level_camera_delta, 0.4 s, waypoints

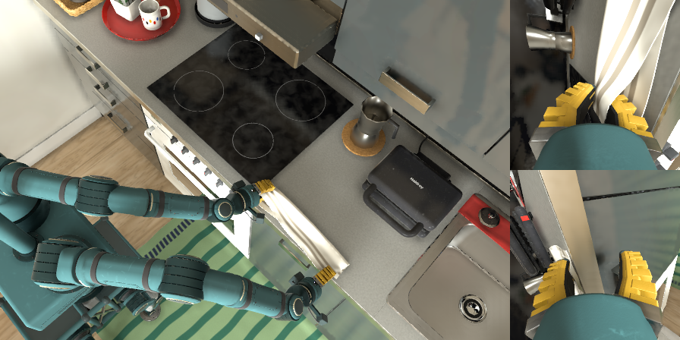R 245 1347 309, 61 61 51, -47 79 -39, 61. L 84 1293 584, 76 37 53, -31 93 -22, 0. Camera 2226, 3 89 45, 100 -3 0

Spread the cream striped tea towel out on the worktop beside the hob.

R494501493500500500498 L500500500500500500499
